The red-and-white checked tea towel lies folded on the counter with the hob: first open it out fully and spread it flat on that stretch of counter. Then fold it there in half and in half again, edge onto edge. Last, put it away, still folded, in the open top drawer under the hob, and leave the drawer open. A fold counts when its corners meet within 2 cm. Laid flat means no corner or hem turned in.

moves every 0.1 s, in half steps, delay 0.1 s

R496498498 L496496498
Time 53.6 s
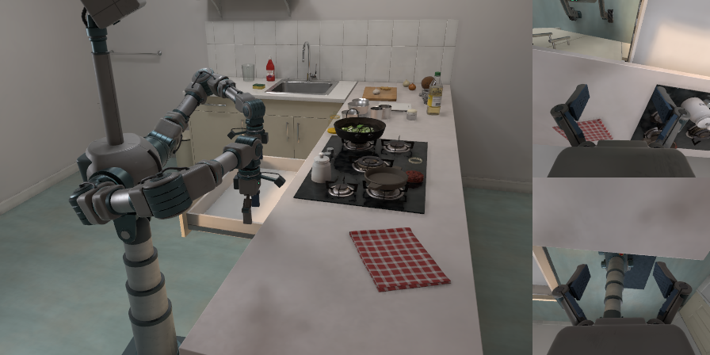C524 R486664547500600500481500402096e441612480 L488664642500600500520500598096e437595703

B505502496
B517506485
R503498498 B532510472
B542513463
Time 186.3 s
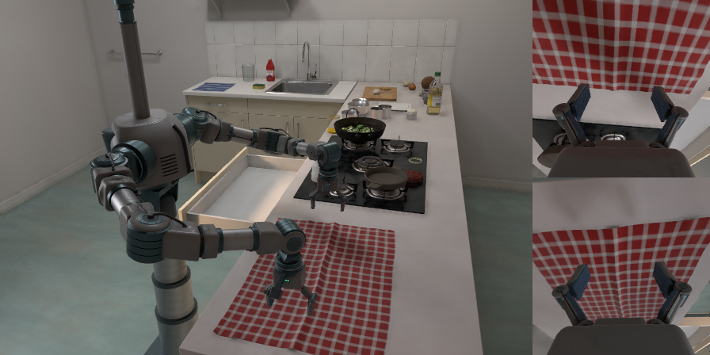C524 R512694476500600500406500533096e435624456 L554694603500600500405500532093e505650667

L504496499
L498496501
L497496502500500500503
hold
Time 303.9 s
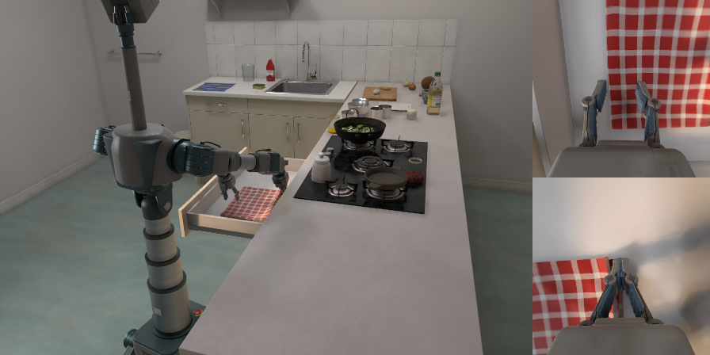C524 R516751762516587547595500467000e499671663 L453741735512593536594500467050e371678737

L517488601514500495500
L519494600514500495503
L522500601514500495500e514484502
L523504599514500495500
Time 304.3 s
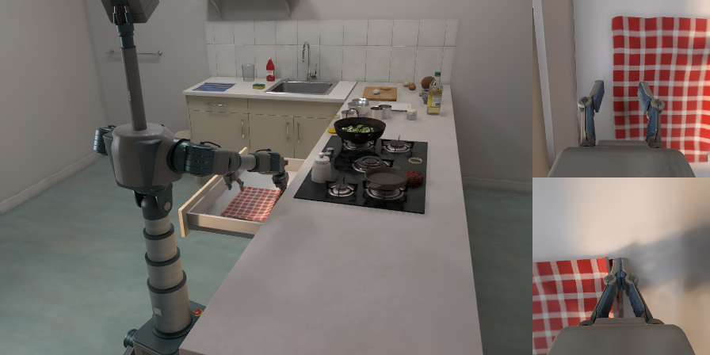C524 R516751762516587547595500467000e499671663 L458740755515589543594500467055e372674738

L523508599514500495500
L525510598514500495505
L524512597514500495500
L524510589514502495500
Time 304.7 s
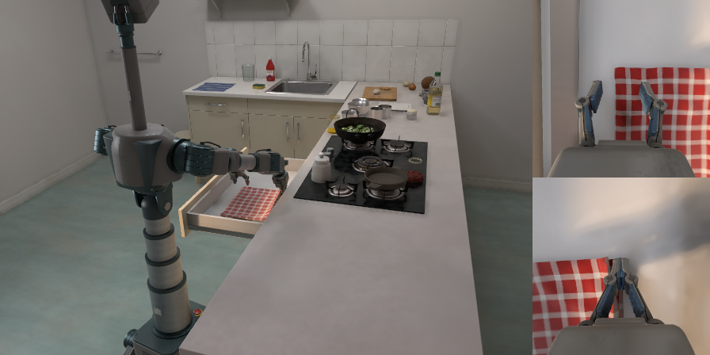C524 R516751762516587547595500467000e499671663 L463743776517584551595501468060e379674735

L515506554509502496500
L505500516
hold
hold
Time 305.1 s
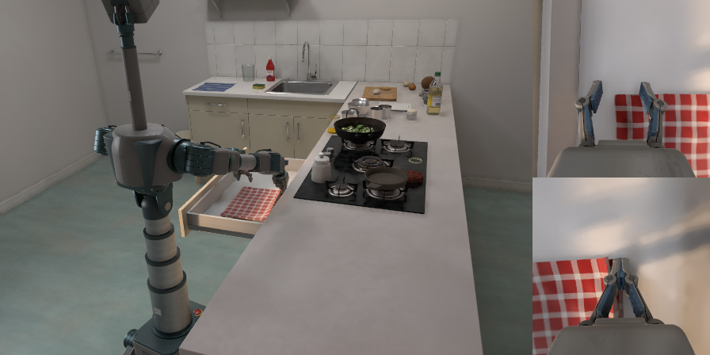C524 R516751762516587547595500467000e499671663 L465744784519582554594500467060e382674733

hold
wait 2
L500500497
hold
hold
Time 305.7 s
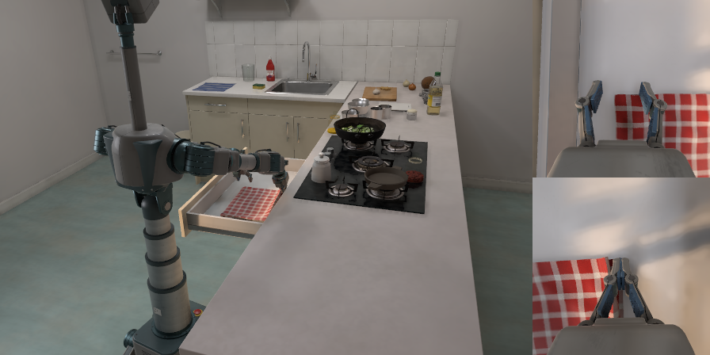C524 R516751762516587547595500467000e499671663 L466744783519582554594500467060e382674733

hold
R498482494
R492458493
R476444498
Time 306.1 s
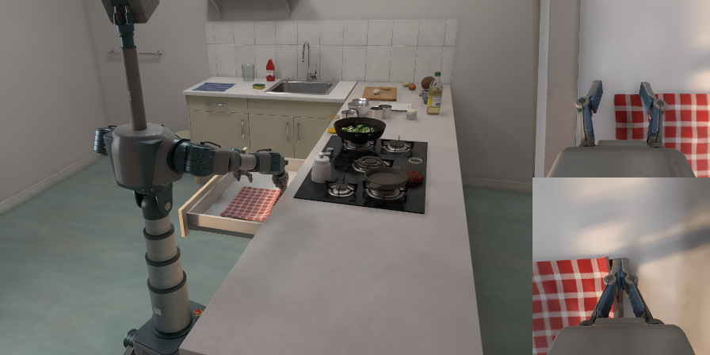C524 R516748761517587547595500467000e502668661 L466745783519582554594500467060e382674733

R454454499
R442478503 L496494498
R441504504
R454522504500500500500
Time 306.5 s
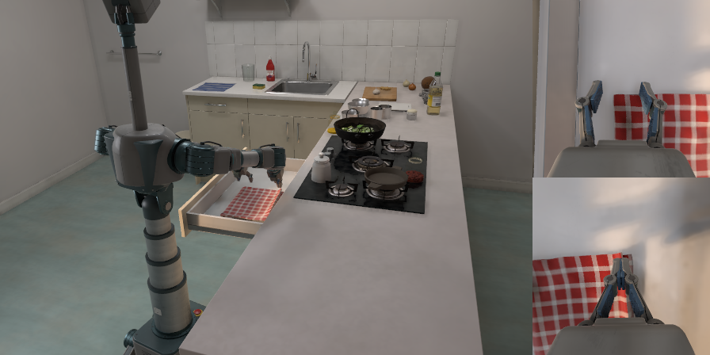C524 R507743762517587547595499467000e503665662 L466744783519582554594500467060e382674733

R471528501
R486526498
R498522497
R506512495
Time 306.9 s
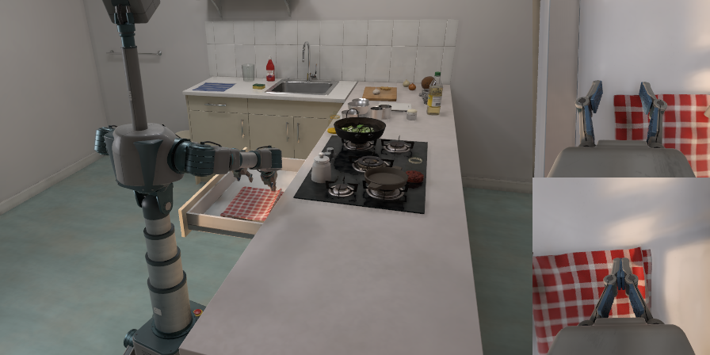C524 R502749762517587547594500467000e500668663 L466744783519582554594500467060e382674733

R510502493
R510496493
R510496493
R510496493
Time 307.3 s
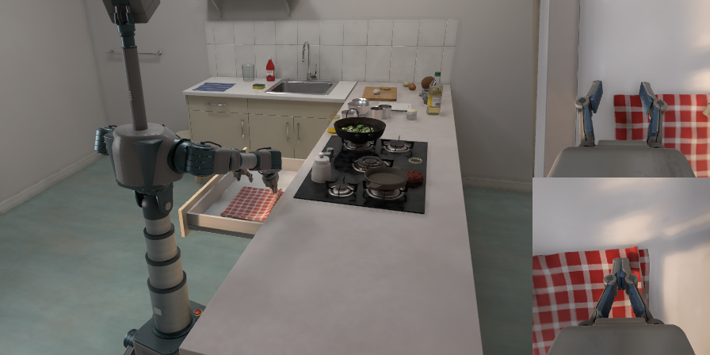C524 R505750762517587547594500467000e501669663 L466744783519582554594500467060e382674733

R508496494
R504496495
hold
hold
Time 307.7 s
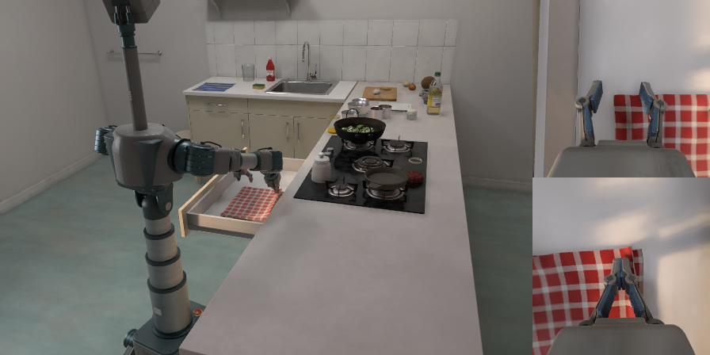C524 R507750761517587547594500467000e501669662 L466744783519582554594500467060e382674733

hold
R500496497
R505498496
R508498494
R508496494
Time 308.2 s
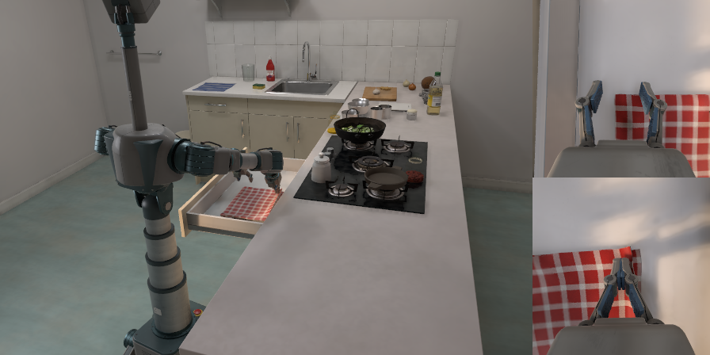C524 R508750760517587547594500467000e501669661 L466744783519582554594500467060e382674733

R508496494
R508496494
hold
hold
